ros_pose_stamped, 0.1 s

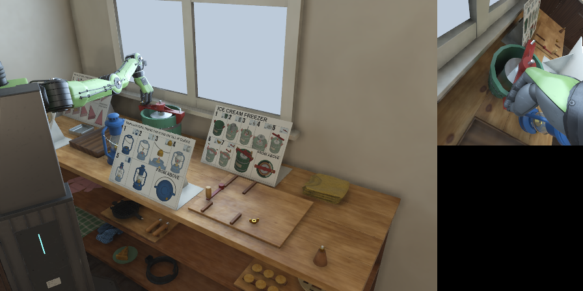R 498 -625 250, 33 13 -94, -85 -39 -35, 0, tips 8 37 123, 19 36 117, 6 59 125, -13 59 121. Base. Camera -1319 -82 918, 78 -43 -46, -49 -87 -2
pose: {position: {x: 0.4980, y: -0.6253, z: 0.2504}, orientation: {x: -0.827, y: 0.533, z: -0.105, w: 0.146}}
gripper: {position: 0.0000}
thumb: {thumb_x: 0.0079, thumb_y: 0.0372, thumb_z: 0.1233}
index: {index_x: 0.0195, index_y: 0.0356, index_z: 0.1172}
middle: {middle_x: 0.0061, middle_y: 0.0586, middle_z: 0.1247}
ring: {ring_x: -0.0129, ring_y: 0.0594, ring_z: 0.1212}
base: {forward: 0.0000, left: 0.0000, turn_left: 0.000}

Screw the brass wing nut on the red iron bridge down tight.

pose: {position: {x: 0.4942, y: -0.6268, z: 0.2512}, orientation: {x: -0.782, y: 0.593, z: -0.116, w: 0.152}}
thumb: {thumb_x: 0.0194, thumb_y: 0.0720, thumb_z: 0.1055}
index: {index_x: 0.0195, index_y: 0.0336, index_z: 0.1162}
middle: {middle_x: 0.0049, middle_y: 0.0476, middle_z: 0.1202}
ring: {ring_x: -0.0122, ring_y: 0.0539, ring_z: 0.1198}
base: {forward: 0.0001, left: 0.0000, turn_left: 0.000}
